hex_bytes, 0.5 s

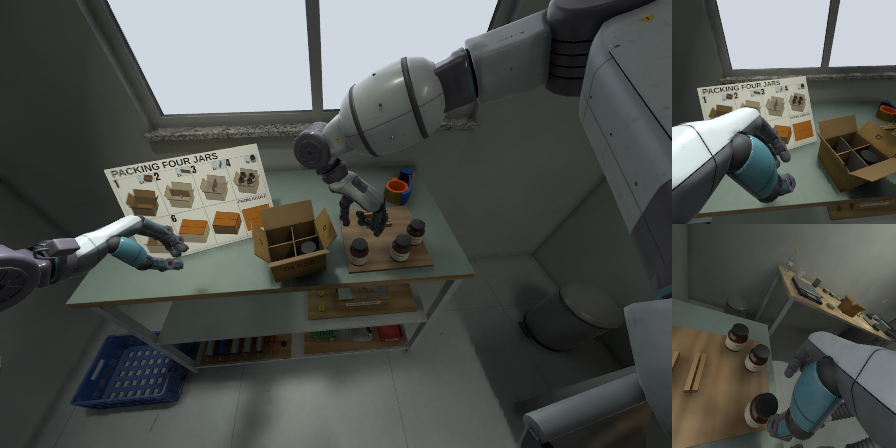R 71 480 459, 0 100 0, 91 0 -42, 45, tips 21 13 153, 21 103 155, 9 54 93. L -351 429 320, 48 86 19, 27 6 -96, 21, tips 22 -37 153, 29 -79 155, 6 -78 154. Base. Head -14 46. Camera 1495, 0 72 70, 100 0 0

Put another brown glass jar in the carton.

80C7F0A65800800800A988088498008067C68008008027EF7FB8027FF800800800D41800800800800800800800800800800800800800800
